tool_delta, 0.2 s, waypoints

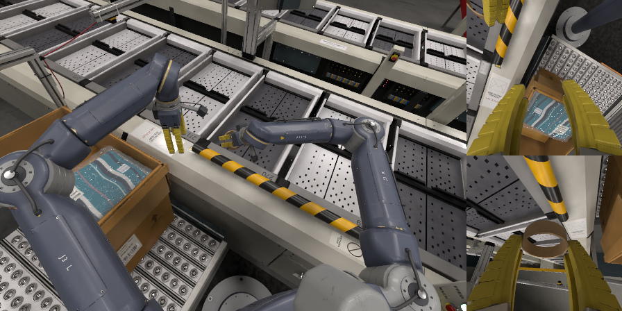R 43 688 596, -32 75 58, -88 -1 -48, 77. L -149 555 453, 3 100 -7, 8 -7 -99, 65. Camera 1004, 5 81 59, 100 -7 0

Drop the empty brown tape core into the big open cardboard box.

R496550482492494491492 L509481503500501482496
